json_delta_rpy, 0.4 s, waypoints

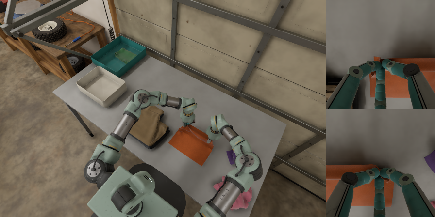R 602 -87 887, 9 -1 -100, -50 -86 -4, 3, tips 0 -11 147, 6 3 147, -10 2 146. L 608 98 889, 9 0 -100, 49 -87 5, 0, tips 0 11 147, 4 -4 147, -6 -4 146. Base. Camera 30 -130 1959, 45 33 -83, 58 -81 0

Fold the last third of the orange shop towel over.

{"right": {"position": {"x": -24.8, "y": -0.8, "z": 4.2}, "rotation": {"roll": 0.1, "pitch": -2.3, "yaw": -0.1}, "grip": 0.00, "thumb": {"thumb_x": 0.0, "thumb_y": 7.5, "thumb_z": -4.4}, "index": {"index_x": -13.4, "index_y": -7.2, "index_z": -7.6}, "middle": {"middle_x": 10.0, "middle_y": -2.1, "middle_z": -5.0}}, "left": {"position": {"x": -26.2, "y": 1.3, "z": 3.6}, "rotation": {"roll": -0.1, "pitch": -3.0, "yaw": 0.0}, "thumb": {"thumb_x": 0.0, "thumb_y": -9.0, "thumb_z": -4.7}, "index": {"index_x": -10.3, "index_y": 8.1, "index_z": -7.0}, "middle": {"middle_x": 8.4, "middle_y": 5.0, "middle_z": -5.0}}}
